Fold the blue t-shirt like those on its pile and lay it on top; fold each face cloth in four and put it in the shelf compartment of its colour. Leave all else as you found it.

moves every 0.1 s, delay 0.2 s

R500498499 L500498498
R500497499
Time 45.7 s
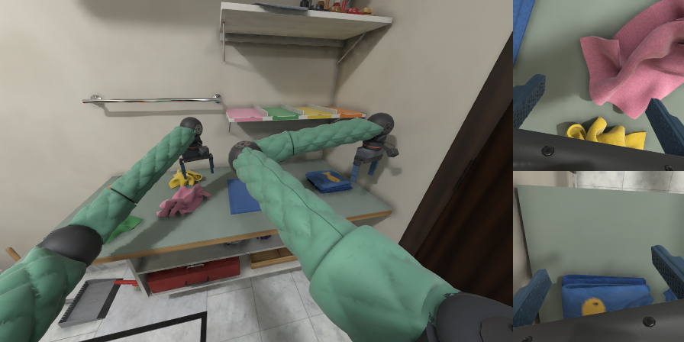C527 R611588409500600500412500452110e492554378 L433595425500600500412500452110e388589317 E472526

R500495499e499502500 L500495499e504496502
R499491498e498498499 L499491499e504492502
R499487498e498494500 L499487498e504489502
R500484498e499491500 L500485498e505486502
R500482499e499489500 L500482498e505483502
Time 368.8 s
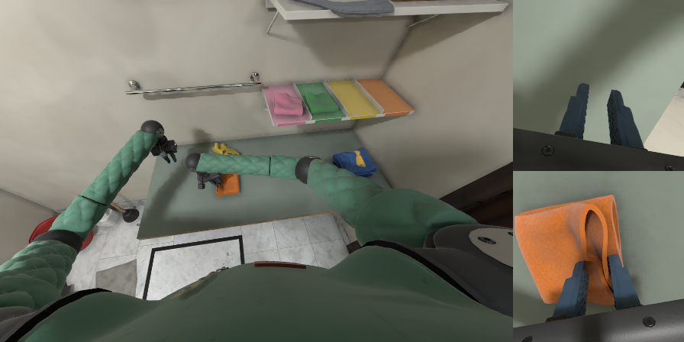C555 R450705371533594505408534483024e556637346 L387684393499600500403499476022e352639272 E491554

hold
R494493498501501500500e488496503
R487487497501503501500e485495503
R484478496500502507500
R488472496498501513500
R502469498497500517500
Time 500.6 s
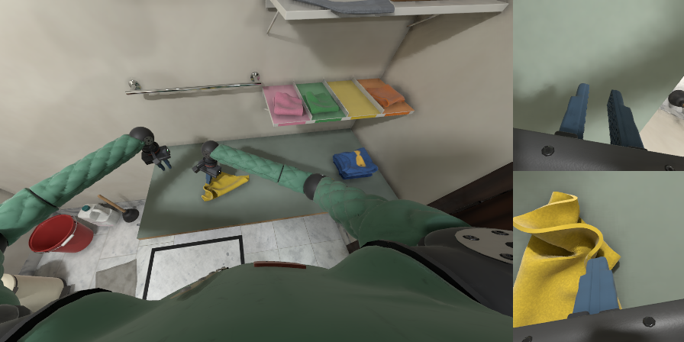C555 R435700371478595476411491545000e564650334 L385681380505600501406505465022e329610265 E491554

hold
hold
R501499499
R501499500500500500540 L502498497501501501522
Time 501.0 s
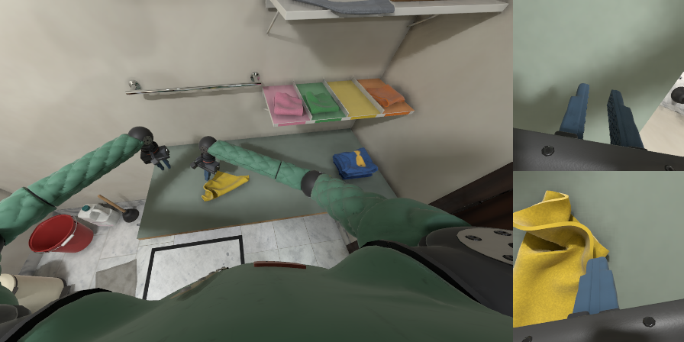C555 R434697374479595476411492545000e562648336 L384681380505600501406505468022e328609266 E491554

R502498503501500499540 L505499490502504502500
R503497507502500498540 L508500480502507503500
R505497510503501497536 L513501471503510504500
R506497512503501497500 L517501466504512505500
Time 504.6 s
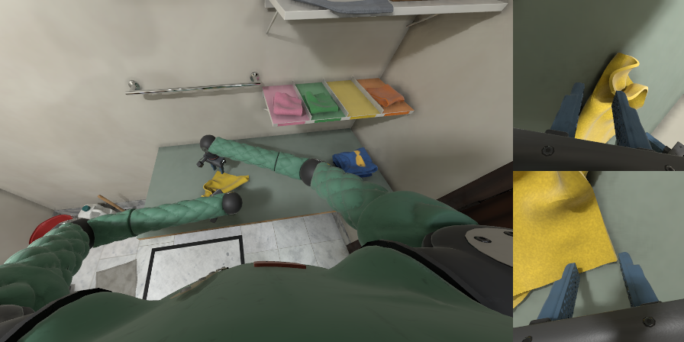C555 R446705393504600498412505547044e560640345 L450699344451578539439437549032e359640282 E491554

R501506499 L491501510500485499500
R501508499 L488504510500488500500e504502502
R500507499 L488507508500493500500
R500506500 L490508505
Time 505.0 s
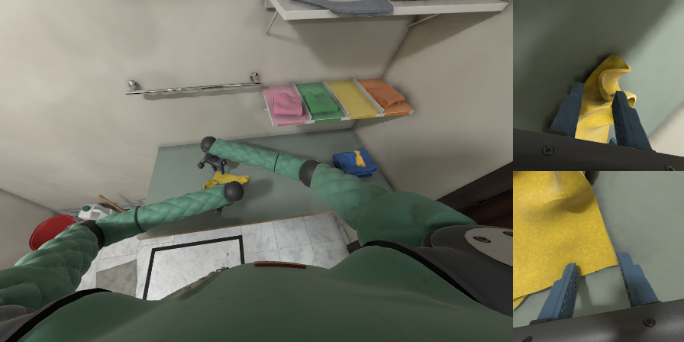C555 R446708393504600498412505547044e559641344 L446699348444579525428438533032e363644282 E491554

R501504500 L493509502
R501502499 L496507501
hold
L500501500
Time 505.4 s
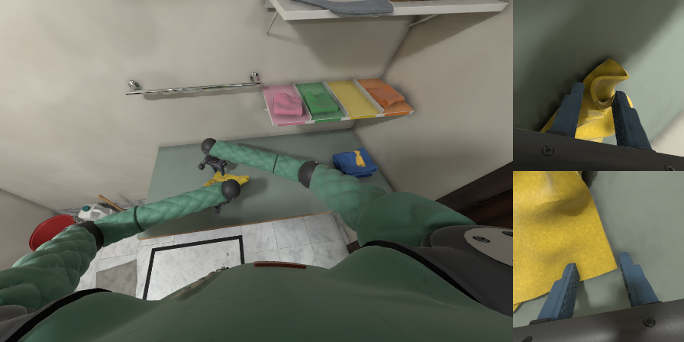C555 R446711393504600497412505547044e559641343 L442703350443579524428438531032e362644281 E491554

hold
hold
hold
R501501499501500500492 L501498499500500500492
R501502499
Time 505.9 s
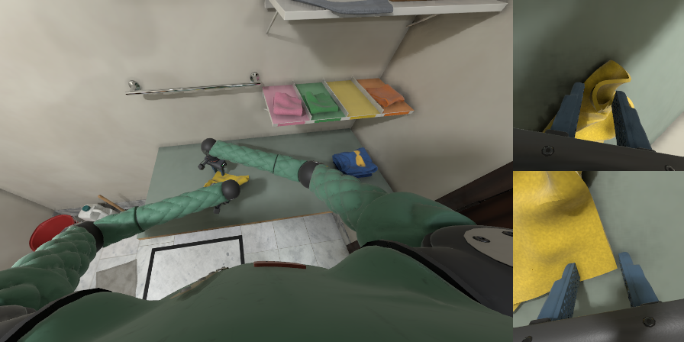C555 R446711393504600497412505547044e558641343 L442703351443579524428438531032e362644281 E491554

L501498499500500500492
R500502500500500501492
L500499500501500500493
R499502500501500501492
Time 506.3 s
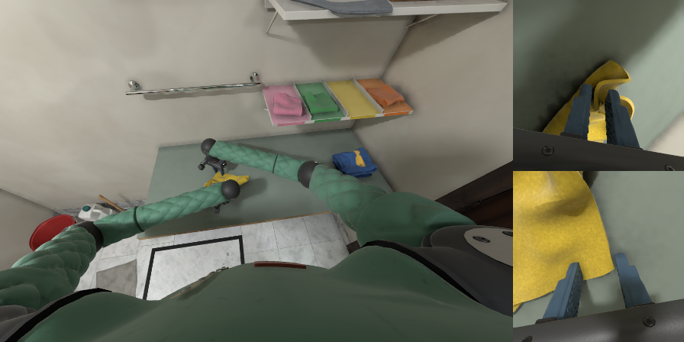C555 R446711393505600497412506547030e558641344 L442703351443579524428439531017e362644281 E491554

L500499500500500501497
R499502500501500501492
L501499499500500500497
R499502500501500502493
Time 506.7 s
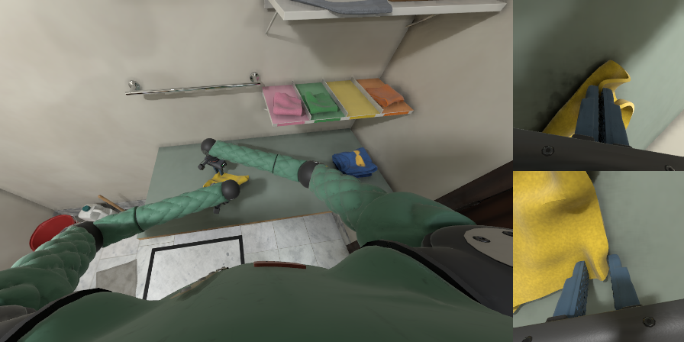C555 R446711394505600497412506547016e558641344 L442703351443578524428438531003e362644281 E491554

hold
R499502500501500501496
hold
R499503500501500501497 L501498500
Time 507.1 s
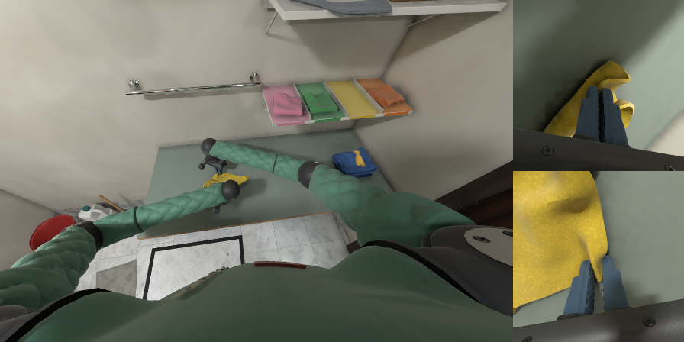C555 R446711394505600497412506547006e558641344 L442703351443579525428438531003e362644281 E491554

hold
hold
L501499499
R501498499 L501497499499501499500
R502490498500502502500 L501493498497503496500
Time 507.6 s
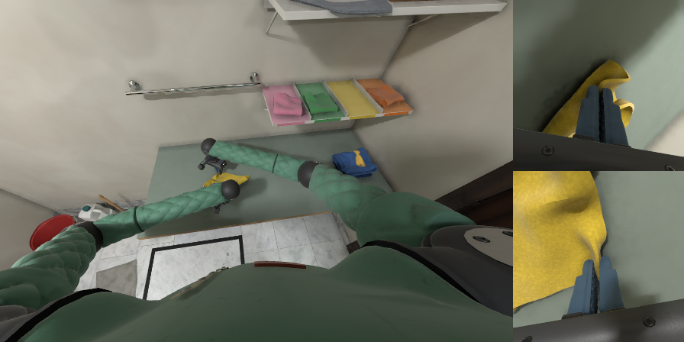C555 R446711394505600497412506547005e558641344 L442703351443579525428438531003e362644281 E491554

R506482495500505502500 L500488498496506493500
R512476492500509502500 L499485496494509492500
R518477489500511501500e519501499 L498485496493512492500
R523480487500512502500 L498486495493513492500
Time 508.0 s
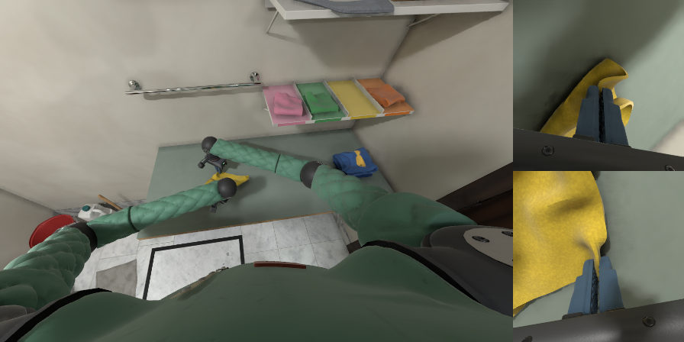C555 R448706392503600497414504551004e561642342 L442700350450583524426445538003e360642279 E491554

R526482486500512502500 L498486495493513491500
R527484485499513502500 L498487495493513491500
R527483485499513501500 L497487495493514492500
R527485485499513501500 L498489495494514492500e481480496
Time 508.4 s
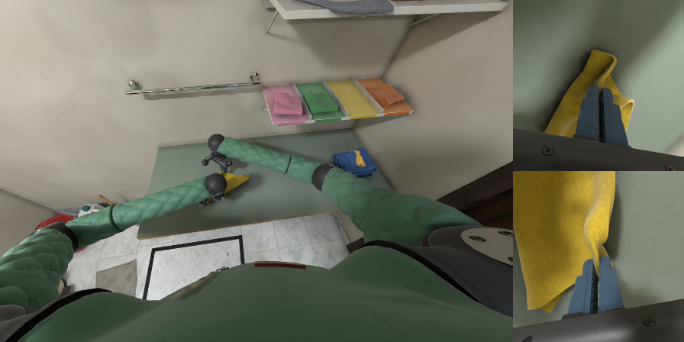C555 R457698387500600497424502565004e572643341 L441694348465591523429458556003e351636277 E491554

R528485485499513501500 L498489496494514492500
R528488484499513501500 L499489497494514492500
R529488483500513500500e525504488 L499489496494514491500
R528489481500513500500e524504488 L498490495495514491500
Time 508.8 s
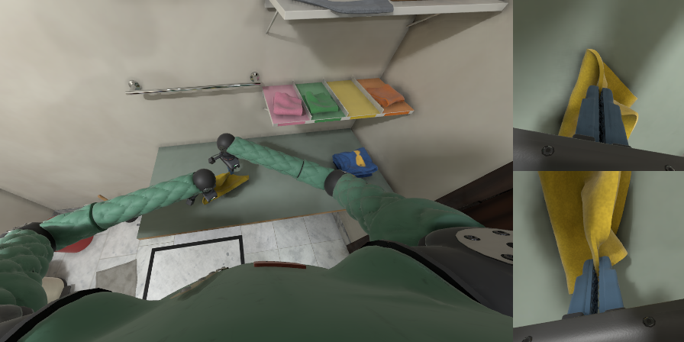C555 R468692381497600496438501578004e584646336 L439690347480596521438471573003e343628274 E491554

R527489481499513500500e523504487 L498490495496514491500
R529491479499514500500 L499490495496514491500
R527492479499514499500 L500491496497514491500
R525493478500513499500 L501493496497514491500
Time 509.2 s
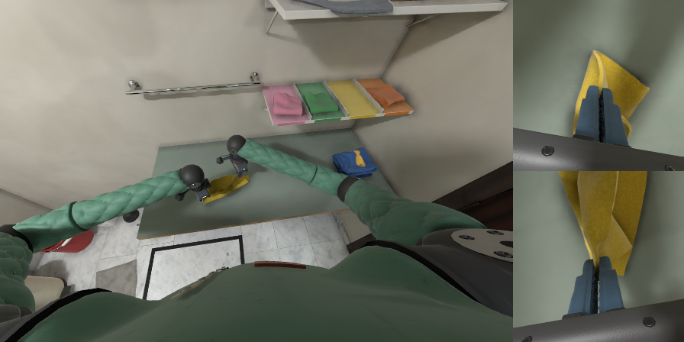C555 R481687373496600497456501590004e599649328 L438686345499599516453485587003e334619269 E491554

R522494477501511500500 L501494496496513492500
R520495477501509500500 L502494497496512494500
R516496480501507500500 L502495498497509495500
R511498484502505500500 L502496498498507496500
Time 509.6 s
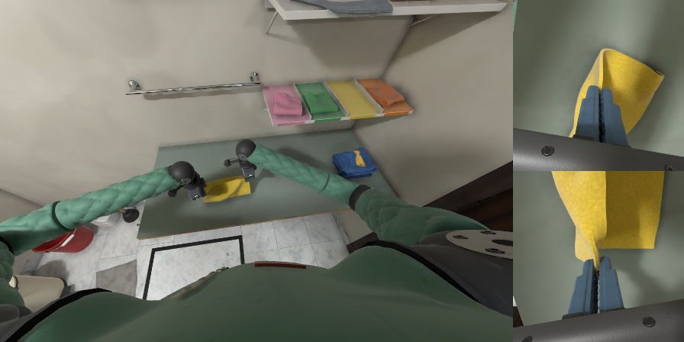C555 R490685364496600498471501596004e608652320 L438684344512599510469494595003e330614267 E491554

R507499489501503500500 L501498498498505498500
L501499499499502499500
R502499498500501500500 L501499500
R501499499
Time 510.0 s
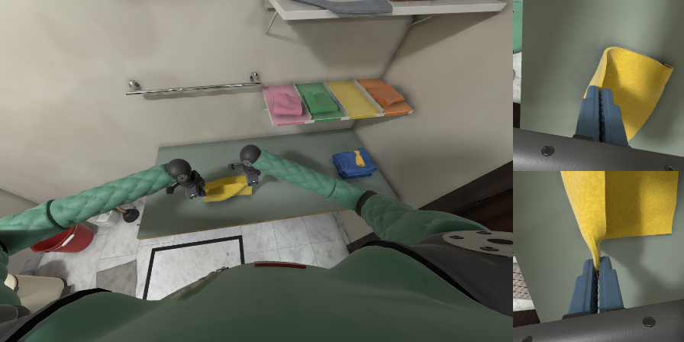C555 R493685360496600500476499597004e611653316 L438683344517598506476498597003e329613266 E491554

hold
hold
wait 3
R499500505499501500500e495497508 L499499506497501500500
R498501511498501499500e490497511 L497500513494502499500
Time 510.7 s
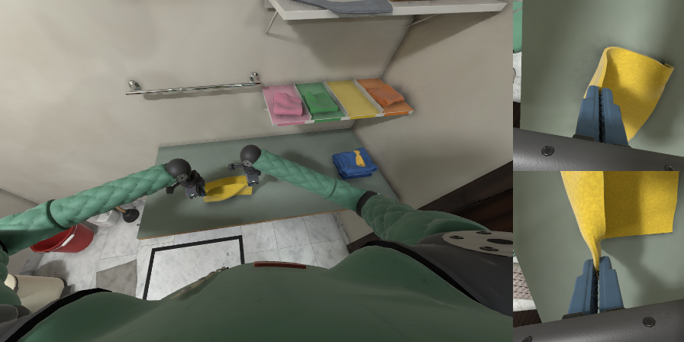C555 R493685359496600500476499597004e611653316 L438683344517598507475498597003e329613266 E491554

R497502517496502499500e486498512 L496502522491503499500
R496505519495502498500 L495504525489503498500
R496506520495502498500 L495505526488503498500
R496507520496502498500 L494506525489503498500
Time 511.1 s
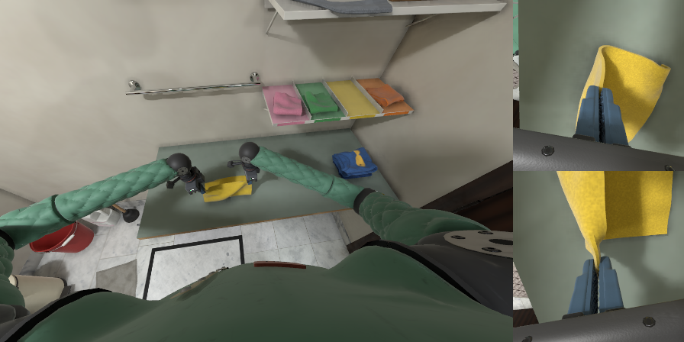C555 R492686365497600496478504597004e607652320 L437684351518598497478507597003e332613273 E491554

R498509519497502499500 L495509524489503499500
R498512518496502499500 L495514523489503499500
R498514517496502498500 L496517523489503499500
R498515516497502498500 L496519521490503499500
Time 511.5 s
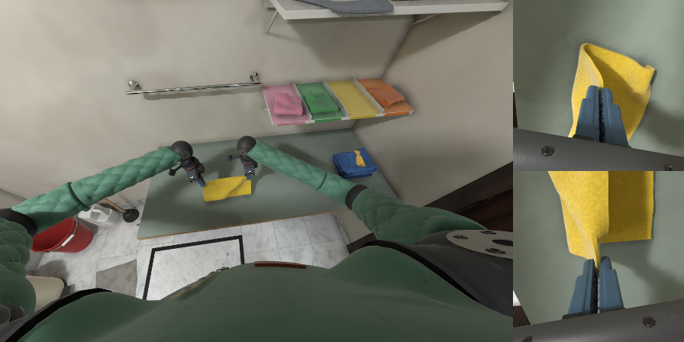C555 R490690373500599489480510598004e602652323 L434688361521596479483524595003e339616283 E491554

R497517514497502499500 L497520518490503500500
R498519511497502499500e485499507 L498520515490503500500
R499518509497501499500 L499519513491502500500
R499516507498501500500 L500519511492501499500
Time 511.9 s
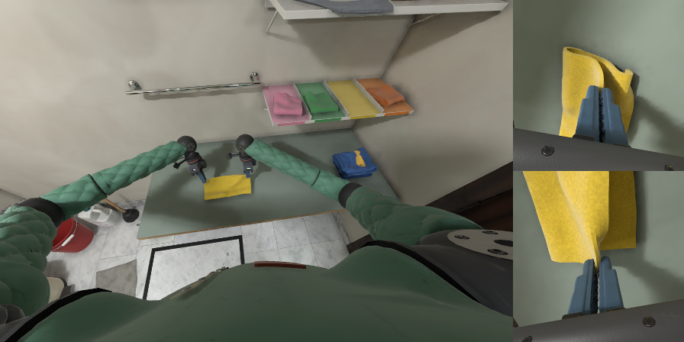C555 R489696379502599484483516597004e597652324 L432696369521592466487537592003e345619289 E491554

R499514504498501500500 L500517507494501499500
R500510502 L500511504496501500500
L500505502
hold
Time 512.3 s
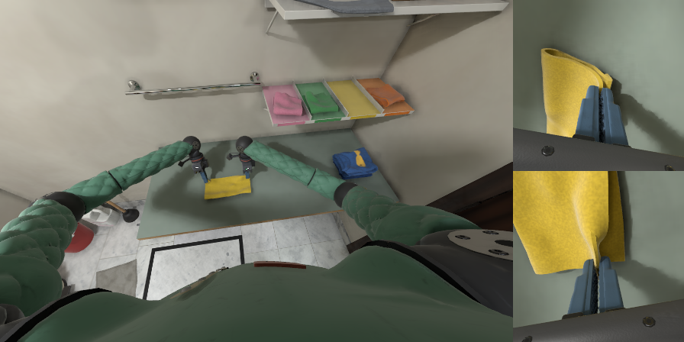C555 R488705382503598480485520597004e593653325 L431705373522586454490549587003e354623296 E491554

R501499499499500500500
hold
L501499499
hold
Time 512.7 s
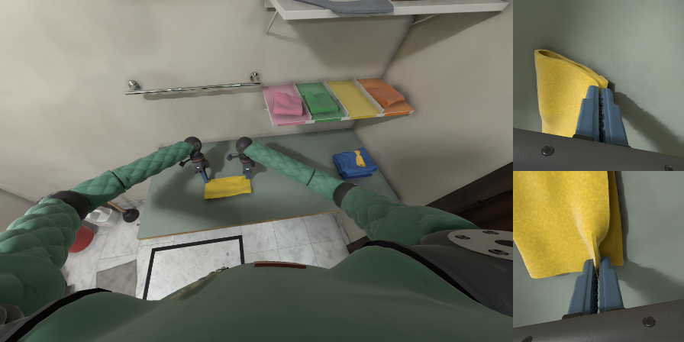C555 R488706382503598480485520597004e593653325 L431706374521586454490549586003e354623297 E491554

hold
R501498499500500500518 L501498499500500500520
hold
hold
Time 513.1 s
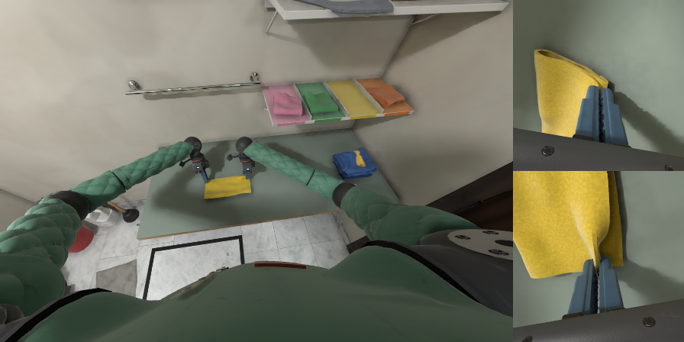C555 R488706382503598480485520597004e593653325 L431706374521586454490549586005e354623297 E491554

hold
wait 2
R501492504502500500500 L499492505501500501500e504495509
R500486507503499501500 L496485510503499501500
R499481508506494502500 L494479512507496503500
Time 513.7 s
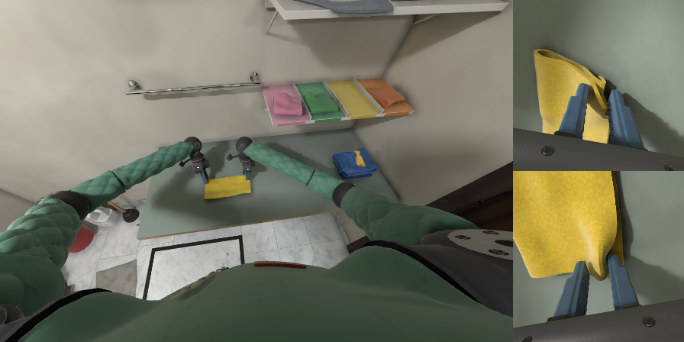C555 R488705383503598480485520597022e593653325 L431705375521586454490549587023e354622297 E491554

R499482506507490503500 L493479509510493505500
R499484504507487503500 L492479507510491505500
R500490502506486503500 L491484505508491505500
R500494500505484503500 L491488504505492505500
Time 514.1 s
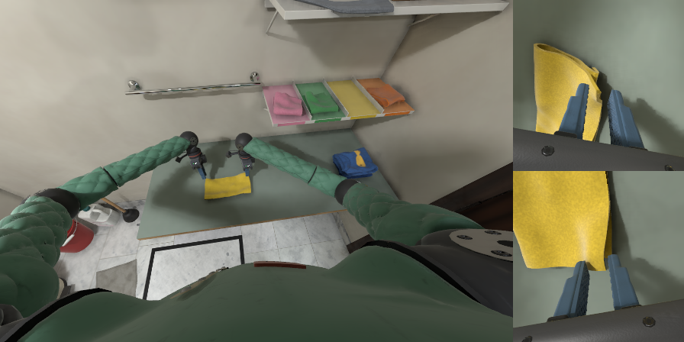C555 R487698386501599489472511596022e596650328 L428697379519592466480538590023e349618295 E491554

R501497499503483503500e505491509 L490489504504492504500
R501497498502483502500 L489490504503492504500
R500497496502484502500 L489492503503492504500
R500498495502484502500 L489493502503493504500
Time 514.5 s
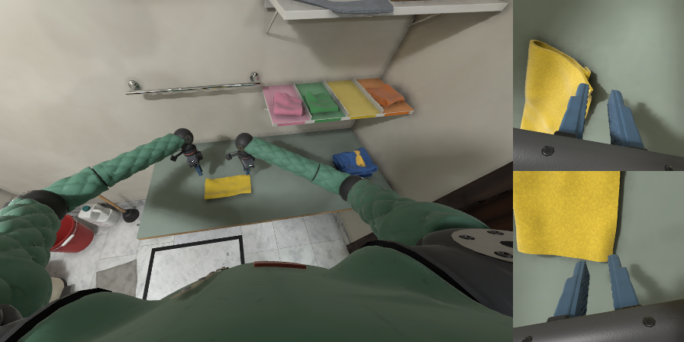C555 R487697386500600495450504587022e599646330 L423693381517595474467530589023e345615292 E491554

R501498495502483503500 L488493501503492504500
R501498495502483503500 L488493501503492504500
R502497494502484502500 L489493500502492503500
R501498494502484502500 L488493501502493503500
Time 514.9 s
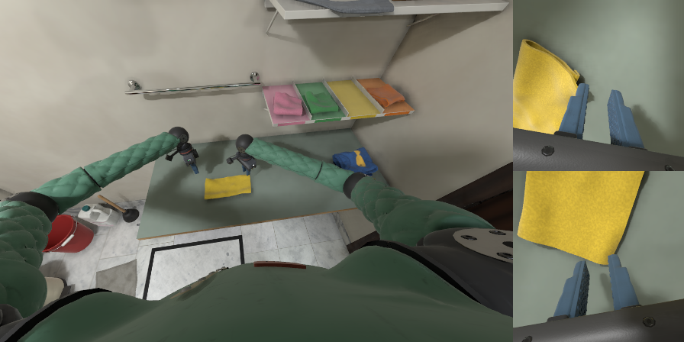C555 R487696384497600497431500572022e603644331 L418691382514597480455524586023e342613290 E491554

R501498495502484502500e505492505 L488494502503493504500
R502499495502483502500e505492506 L487494503503492504500
R502499495502483502500e504493505 L487494502503491503500
R501501493501483502500e502495504 L485493502503490502500
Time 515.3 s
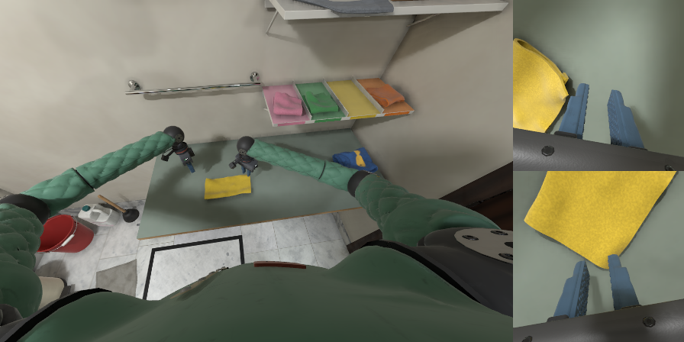C555 R487696382495600500416496554022e606641332 L413689383511598485445519581023e339611287 E491554

R501500494501484501500 L486492501503490502500
R502502493501484501500 L485492501503490502500
R502502493501483501500 L484493502503490503500
R502502493501483501500 L483494502503490503500
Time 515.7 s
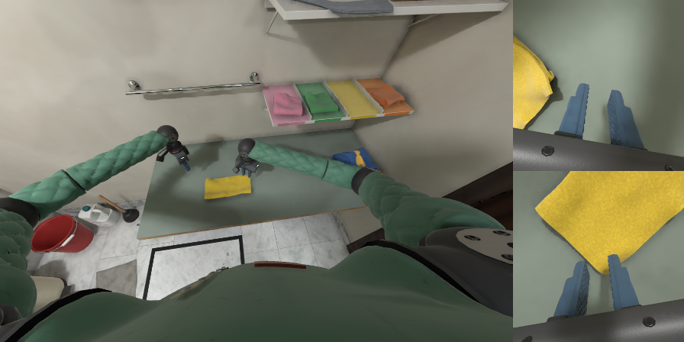C555 R487697380493600500405494532022e609639333 L406686384510599490433514573023e335609283 E491554

R501503493501483501500 L482494502503490502500e495495496
R501503493501484501500 L480494501503490502500
R501503492501484501500 L480494502503490502500
R502503492501484501500 L483495501503490502500
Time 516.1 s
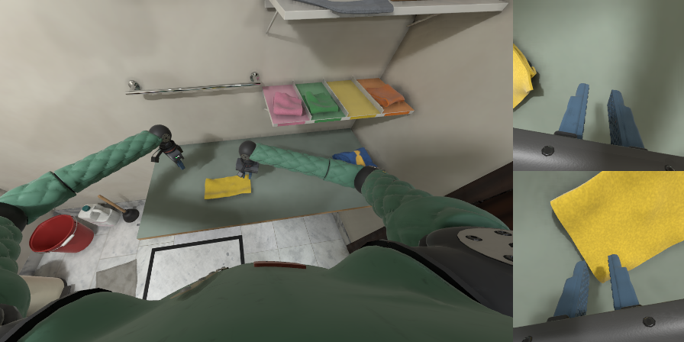C555 R487699377492600499401492508022e611637334 L398685385508600496423509563023e332606279 E491554

R502503494501486501500 L485496501503491502500
R502502495501489501500 L488496500502494502500
R501502496500492500500 L491497500501496501500
R501500497e496497505 L495497499
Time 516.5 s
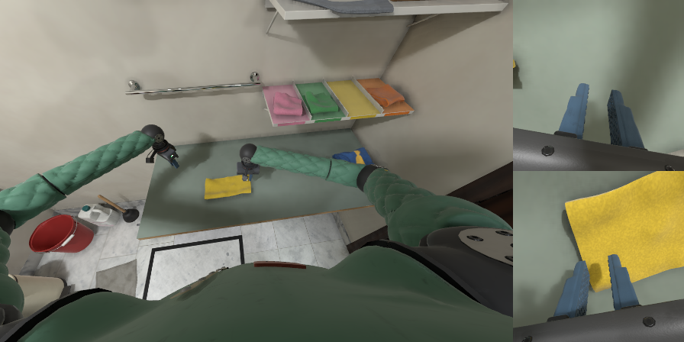C555 R488700375491600499401491490022e612636335 L392683386506600500416505554023e330605277 E491554

R500499498500499500500
hold
R501499499
R502499499500500500520
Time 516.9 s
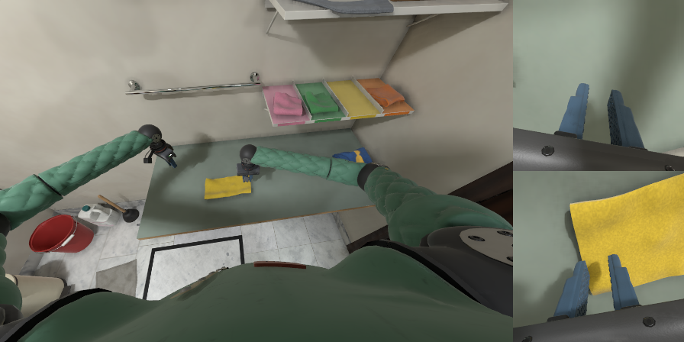C555 R488701374491600499402491485022e612635335 L390683386505600501415504552023e329605275 E491554

R502503499500500501500
R503508499
R503512499500500501500
R503514499500500501500
R503515499
